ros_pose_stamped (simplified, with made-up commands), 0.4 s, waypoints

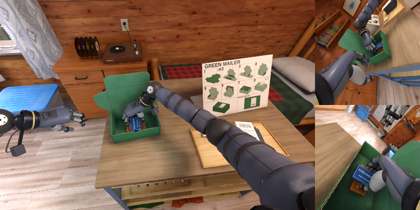R 583 4 43, 0 5 -100, 0 100 5, 47, tips 15 11 124, 21 73 125, 4 73 125, -12 73 121, -28 90 109. L 535 233 153, 29 -16 -94, -29 93 -25, 30, tips 15 -24 124, 24 -69 125, 7 -69 125, -10 -40 66, -22 -39 59. Base. Head -13 46. Camera 129 -18 632, 68 -15 -72, -22 -98 0
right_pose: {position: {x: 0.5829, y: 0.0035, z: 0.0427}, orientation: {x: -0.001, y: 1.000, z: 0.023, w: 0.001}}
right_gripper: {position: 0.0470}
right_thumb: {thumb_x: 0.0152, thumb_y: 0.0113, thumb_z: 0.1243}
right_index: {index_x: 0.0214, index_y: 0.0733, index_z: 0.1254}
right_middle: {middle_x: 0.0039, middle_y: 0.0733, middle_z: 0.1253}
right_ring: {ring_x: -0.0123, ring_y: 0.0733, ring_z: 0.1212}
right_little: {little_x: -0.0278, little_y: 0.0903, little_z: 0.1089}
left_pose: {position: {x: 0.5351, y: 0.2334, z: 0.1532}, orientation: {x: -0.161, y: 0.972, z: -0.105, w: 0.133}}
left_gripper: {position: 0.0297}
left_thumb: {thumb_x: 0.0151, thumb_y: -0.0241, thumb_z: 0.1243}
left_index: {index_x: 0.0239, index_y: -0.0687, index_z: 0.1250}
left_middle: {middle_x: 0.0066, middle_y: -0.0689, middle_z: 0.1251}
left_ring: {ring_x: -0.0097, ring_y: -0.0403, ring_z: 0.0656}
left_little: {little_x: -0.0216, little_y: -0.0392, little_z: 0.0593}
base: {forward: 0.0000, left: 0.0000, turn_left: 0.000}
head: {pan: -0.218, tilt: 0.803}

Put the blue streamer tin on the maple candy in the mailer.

right_pose: {position: {x: 0.5831, y: 0.0037, z: 0.0356}, orientation: {x: 0.000, y: 1.000, z: 0.023, w: 0.002}}
right_gripper: {position: 0.0320}
right_thumb: {thumb_x: 0.0149, thumb_y: 0.0303, thumb_z: 0.1215}
right_index: {index_x: 0.0211, index_y: 0.0636, index_z: 0.1235}
right_middle: {middle_x: 0.0040, middle_y: 0.0677, middle_z: 0.1240}
right_ring: {ring_x: -0.0121, ring_y: 0.0707, ring_z: 0.1206}
right_little: {little_x: -0.0277, little_y: 0.0904, little_z: 0.1090}
left_pose: {position: {x: 0.5351, y: 0.2336, z: 0.1532}, orientation: {x: -0.161, y: 0.972, z: -0.105, w: 0.133}}
left_gripper: {position: 0.0295}
left_thumb: {thumb_x: 0.0148, thumb_y: -0.0236, thumb_z: 0.1240}
left_index: {index_x: 0.0237, index_y: -0.0685, index_z: 0.1248}
left_middle: {middle_x: 0.0066, middle_y: -0.0685, middle_z: 0.1247}
left_little: {little_x: -0.0215, little_y: -0.0392, little_z: 0.0594}
